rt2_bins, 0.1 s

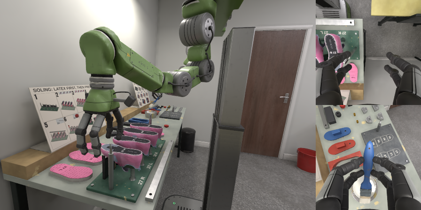R 451 -661 1005, -21 -45 -87, -94 33 5, 17, tips 19 -16 146, 18 17 146, -18 12 146, -18 -18 146. L 298 538 1036, 0 0 -100, 0 100 0, 84, tips 18 50 146, 18 -50 146, -18 -51 146, -18 50 146. Base. Camera 64 866 1219, 24 -95 -18, -97 -25 5

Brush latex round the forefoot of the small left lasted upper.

0 129 129 114 128 128 128 251 128 128 128 128 128 128 128 128 128 128 128 128 128 128 128 128 128 128 85 128 128 128 128 128 128 128 128 128 128 128 128 128 128 128
